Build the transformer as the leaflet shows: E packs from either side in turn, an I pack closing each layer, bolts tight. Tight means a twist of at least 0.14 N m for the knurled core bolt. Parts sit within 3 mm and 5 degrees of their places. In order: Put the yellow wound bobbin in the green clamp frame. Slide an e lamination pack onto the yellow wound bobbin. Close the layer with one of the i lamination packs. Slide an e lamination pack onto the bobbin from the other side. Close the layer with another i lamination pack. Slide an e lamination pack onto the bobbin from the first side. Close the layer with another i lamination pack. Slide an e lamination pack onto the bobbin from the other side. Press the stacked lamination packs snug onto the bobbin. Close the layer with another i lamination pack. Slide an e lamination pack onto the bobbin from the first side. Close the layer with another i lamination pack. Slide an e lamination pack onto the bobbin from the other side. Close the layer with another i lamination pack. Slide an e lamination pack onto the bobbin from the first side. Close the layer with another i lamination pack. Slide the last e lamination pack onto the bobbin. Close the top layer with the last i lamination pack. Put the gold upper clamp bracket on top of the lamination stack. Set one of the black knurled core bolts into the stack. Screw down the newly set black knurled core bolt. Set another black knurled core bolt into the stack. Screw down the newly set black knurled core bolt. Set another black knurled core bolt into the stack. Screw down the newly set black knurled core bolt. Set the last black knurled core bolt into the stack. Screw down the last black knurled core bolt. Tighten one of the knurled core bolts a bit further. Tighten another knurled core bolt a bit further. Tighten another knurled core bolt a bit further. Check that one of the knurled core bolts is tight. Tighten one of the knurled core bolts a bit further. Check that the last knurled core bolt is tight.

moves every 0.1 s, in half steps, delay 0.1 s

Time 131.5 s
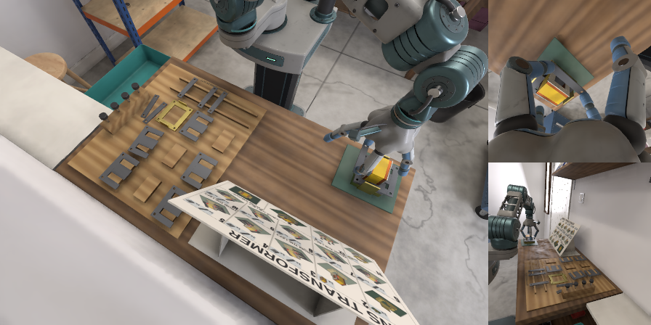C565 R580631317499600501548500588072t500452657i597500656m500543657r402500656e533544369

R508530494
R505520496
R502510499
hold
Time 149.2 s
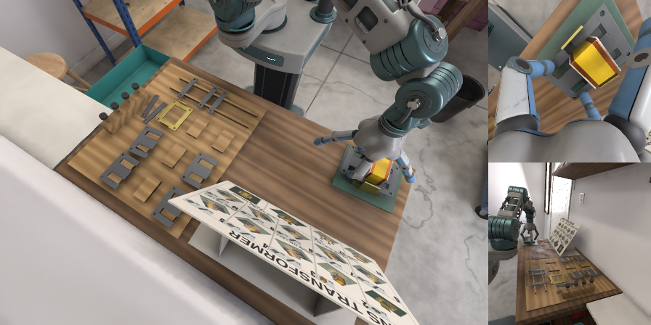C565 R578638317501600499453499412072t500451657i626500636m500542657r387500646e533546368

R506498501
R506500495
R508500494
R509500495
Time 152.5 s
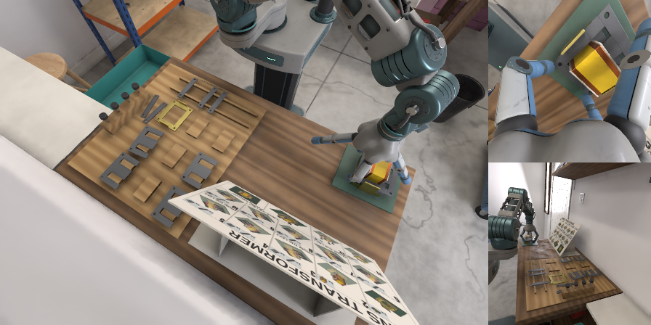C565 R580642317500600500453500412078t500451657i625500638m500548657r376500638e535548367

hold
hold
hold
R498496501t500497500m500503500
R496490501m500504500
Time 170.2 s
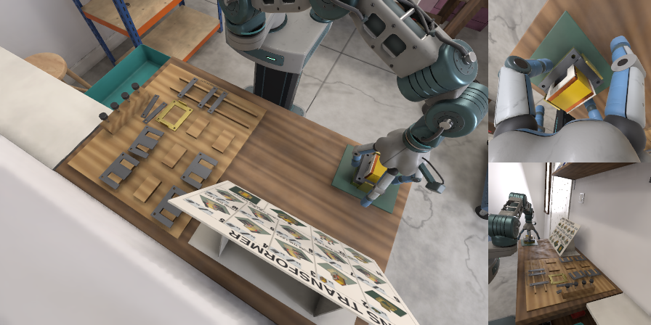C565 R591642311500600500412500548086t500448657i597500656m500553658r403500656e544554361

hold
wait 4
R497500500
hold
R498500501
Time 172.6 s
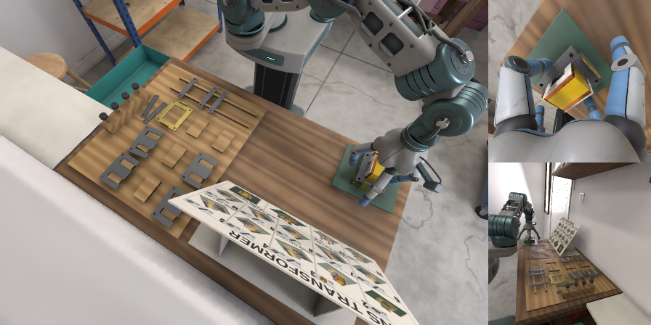C565 R590642312500600500412500548089t500447657i597500656m500555658r403500656e543554362

R498500501
hold
R498500501
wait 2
R502498499t500503500i526500482m500496500r473500482
R506494498t500511498i523500486m500483497r477500486
R506480498t500520496i513500492m500470493r487500492
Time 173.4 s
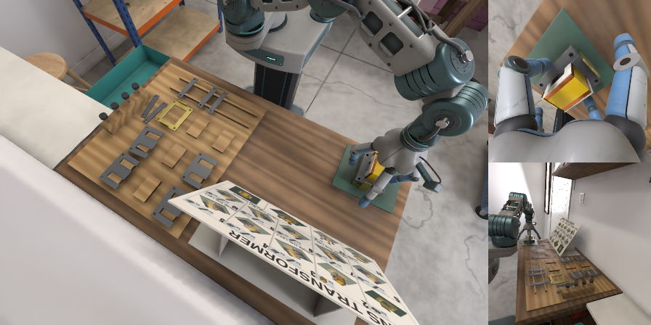C565 R590642312500600500412500548087t500448657i609500649m500554658r391500649e543554362

R503462497t500520495i495500504m500469491r505500503
R497442500500494500500t500492502i506500495m500508502r493500494
R488428507500486500500t500484504m500520505r492500494
R462424523500476500500t500484503m500524505r492500494
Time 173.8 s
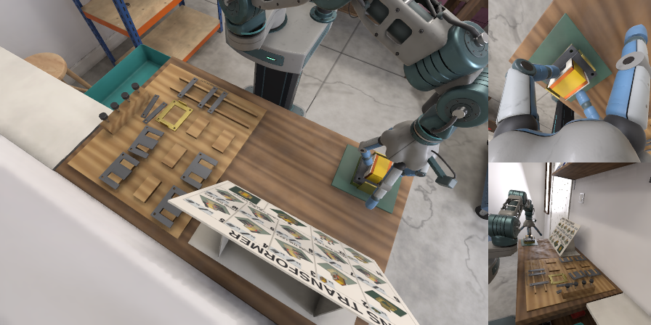C565 R590633312500600500411500545059t500458656i617500644m500536655r383500644e543551363

R433430541500466500500t500495500m500510501r496500496
R411452552500460500500i502500498m500503500r498500498e419448555
R397476557501456502500t500501500e413458560
R390494561503456500500
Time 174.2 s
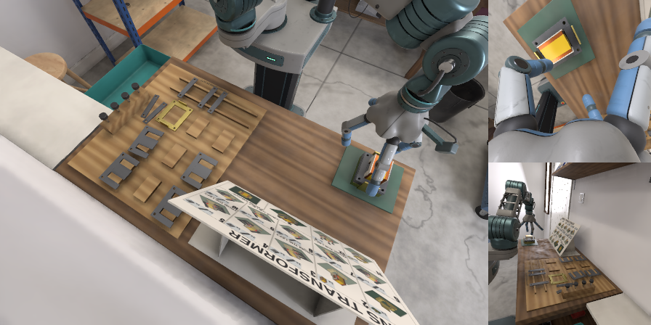C565 R575620321500600499402501521084t500448657i624500638m500552658r376500638e530539372

R390500564503458500500
R391508565501458502500
R394514563501460502500
R393516561503462500500
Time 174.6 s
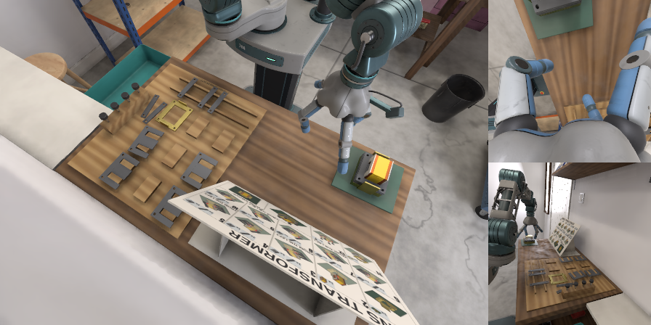C565 R552621334500600499401500488083t500449657i624500638m500552658r376500638e512531386

R391518563503462500500
R393518561501460502500
R393518558501460502500
R393518558501460502500
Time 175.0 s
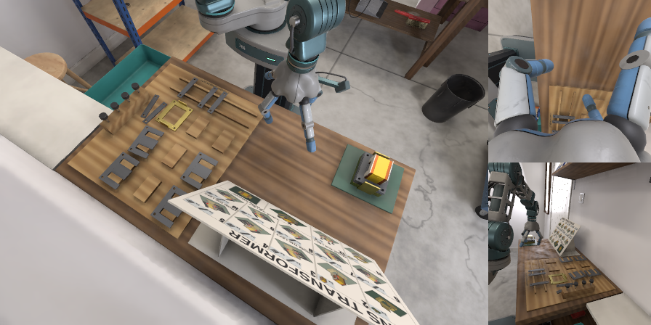C565 R528625347500600499409500459083t500449657i624500638m500552658r376500638e497525400

R394516560501460502500
R395516562501462502500
R394516560501462502500
R396520559501462502500
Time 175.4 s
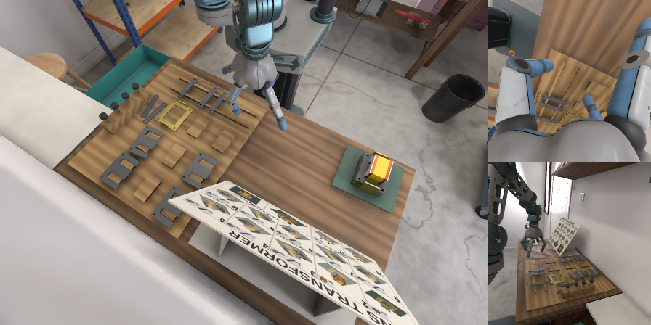C565 R505629360500600500425500434083t500449657i624500638m500552658r376500638e486521414

R403526558501464502500
R418532548501470502500
R435534537500476500500
R456528522500484500500
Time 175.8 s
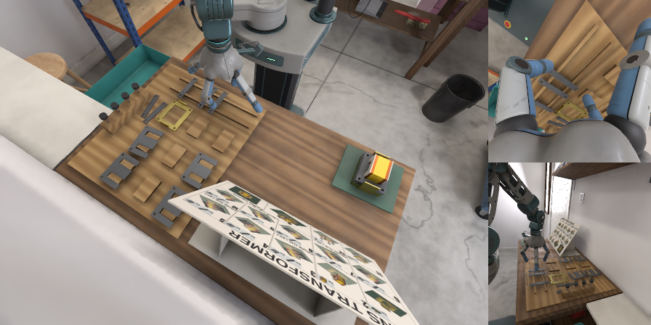C565 R486635372500600500443500418083t500449657i624500638m500552658r376500638e480520424

R476520512501492502500
R493510503
hold
hold
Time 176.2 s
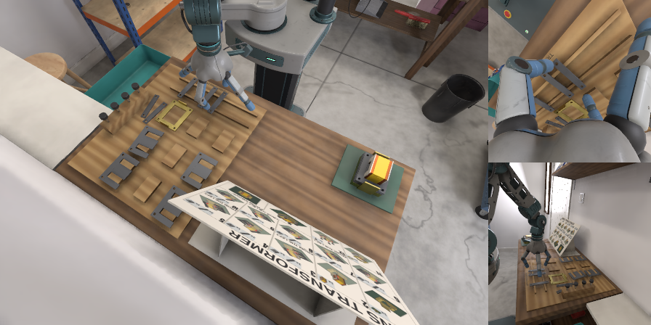C565 R481638374500600500448500414083t500449657i624500638m500552658r376500638e478520424

R500506500
R502516499
R502524499
R499528498
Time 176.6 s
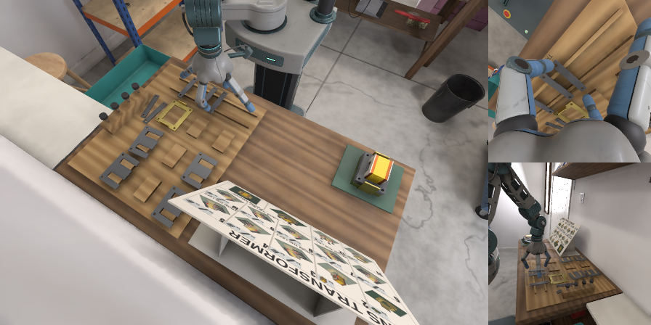C565 R481640374500600500448500414083t500449657i624500638m500552658r376500638e479521422

R500524500e503512487
R500516500
hold
Rm500499500
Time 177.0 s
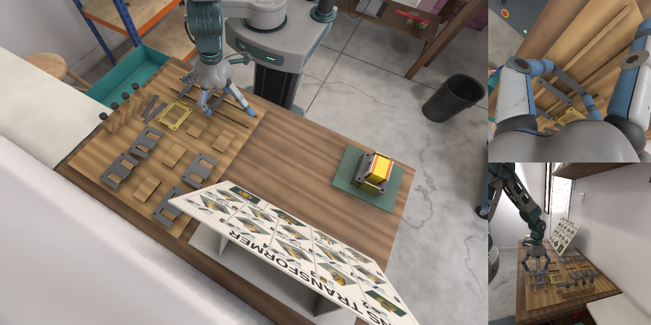C565 R481645374500600500448500414084t500449657i624500638m500552658r376500638e479523418

hold
hold
Rt500512500m500488500
hold
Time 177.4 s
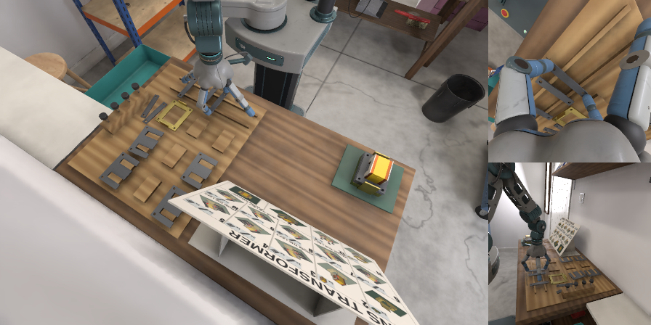C565 R481645374500600500448500414083t500449657i624500638m500552658r376500638e479523419

Rt500512500m500488500
Rt500501500m500495500
Rt500507498i499500501m500490498r503500502
Rt500512496i495500504m500482495r506500505
Rt500517495i493500506m500476493r507500506
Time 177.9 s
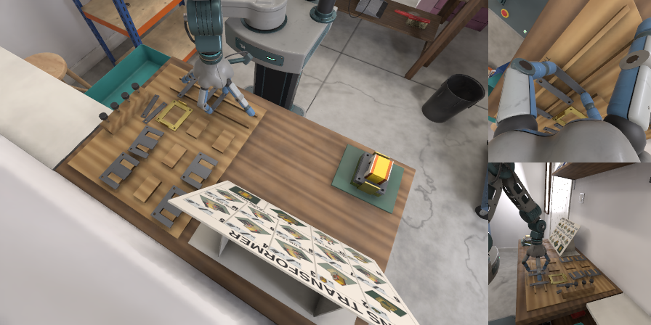C565 R481644374500600500448500414072t500455658i624500638m500546658r377500639e479523419

Ri493500506r507500505
Ri493500505r507500505
R500498500i493500505r507500505
R500494500i493500505r507500505
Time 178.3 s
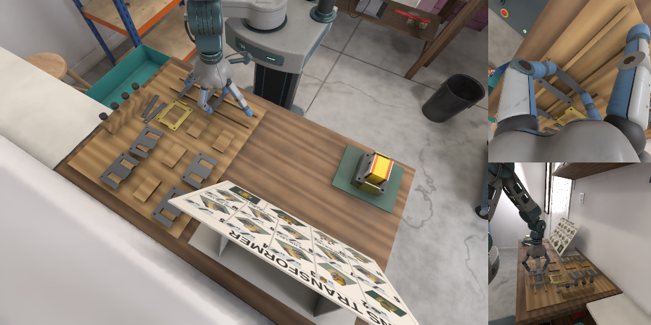C565 R481644374500600500448500414072t500455658i615500646m500546658r386500645e479523419

R505484496i493500505m500476492r507500504
R514466491i493500505r507500504
R538456480i493500504r506500504
R565456466
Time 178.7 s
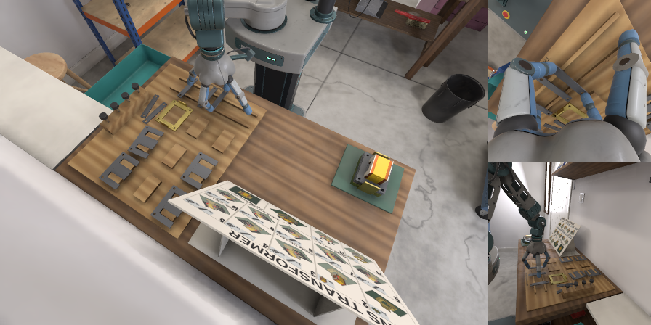C565 R483639372500600500448500415072t500455658i607500651m500546658r394500650e479522421

R586464451500498500500r504500503
R598472443i496500502r506500503
R604480441i496500502r506500503
R606484440
